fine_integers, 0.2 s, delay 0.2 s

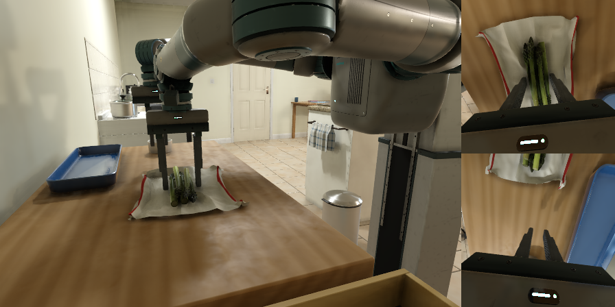R 673 -103 70, 0 0 -100, 98 20 0, 28. L 591 138 19, 0 0 -100, 99 12 0, 63. Base. Camera 539 742 235, -10 -96 -24, -99 11 -2
67340,-10343,7009,-19850,-24312,1,2798,59071,13752,1937,-20798,-23470,-17,6261,0,0,0

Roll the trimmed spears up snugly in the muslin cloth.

67325,-10332,7018,-19852,-24315,5,2797,59071,13787,1769,-20796,-23471,-21,5961,0,0,0
